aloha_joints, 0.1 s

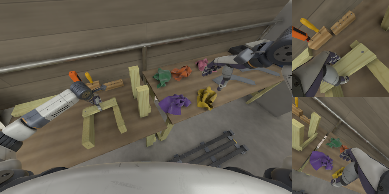R joints 47 64 -15 130 75 -97 32, 447 -289 394, 0 0 -100, 97 26 0, 80, tips 16 -1 125, 21 94 125, 4 95 125, -13 95 122, -28 95 107. L joints 33 58 -45 108 46 -82 62, 492 320 106, -29 -13 -95, -88 -37 31, 58, tips 20 -15 126, 23 -88 126, 3 -87 128, -12 -95 121, -27 -94 107. Torso joints 741. Base. Head 0 52. Camera 127 0 685, 62 0 -79, 0 -100 0
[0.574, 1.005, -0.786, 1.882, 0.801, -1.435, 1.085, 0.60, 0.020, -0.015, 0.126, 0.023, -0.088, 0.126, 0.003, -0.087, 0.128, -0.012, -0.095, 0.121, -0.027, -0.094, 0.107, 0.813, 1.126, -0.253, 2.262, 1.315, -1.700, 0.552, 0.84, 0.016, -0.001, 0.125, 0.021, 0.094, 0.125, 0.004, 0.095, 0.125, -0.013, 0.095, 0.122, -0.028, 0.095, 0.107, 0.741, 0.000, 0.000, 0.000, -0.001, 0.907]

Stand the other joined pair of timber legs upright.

[0.606, 0.988, -0.778, 1.850, 0.861, -1.497, 1.073, 0.45, 0.022, -0.058, 0.112, 0.023, -0.064, 0.123, 0.004, -0.066, 0.124, -0.012, -0.094, 0.121, -0.027, -0.096, 0.107, 0.806, 1.130, -0.248, 2.264, 1.317, -1.696, 0.552, 0.84, 0.015, -0.002, 0.125, 0.021, 0.094, 0.125, 0.004, 0.094, 0.126, -0.013, 0.095, 0.122, -0.028, 0.096, 0.107, 0.741, 0.000, 0.000, 0.000, -0.003, 0.907]
